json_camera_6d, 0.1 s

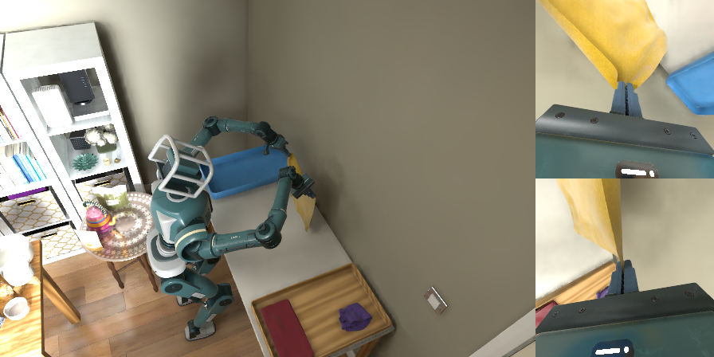R 208 77 1728, 60 46 65, 71 -69 -16, 2. L 103 -124 1908, 61 54 58, -60 -17 78, 2. Base. Camera 2451, 4 -68 -73
{"right": {"position": [0.208, 0.077, 1.728], "rotation": [-0.374, -0.562, 0.738, 0.709, -0.687, -0.163], "gripper": 0.002}, "left": {"position": [0.103, -0.124, 1.908], "rotation": [-0.521, 0.824, -0.225, -0.602, -0.168, 0.781], "gripper": 0.002}, "base": [0.000, 0.000, 0.000]}

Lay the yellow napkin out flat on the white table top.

{"right": {"position": [0.209, 0.082, 1.730], "rotation": [-0.382, -0.563, 0.733, 0.717, -0.681, -0.150], "gripper": 0.000}, "left": {"position": [0.102, -0.123, 1.913], "rotation": [-0.585, 0.792, -0.175, -0.556, -0.235, 0.797], "gripper": 0.000}, "base": [0.000, 0.000, 0.000]}
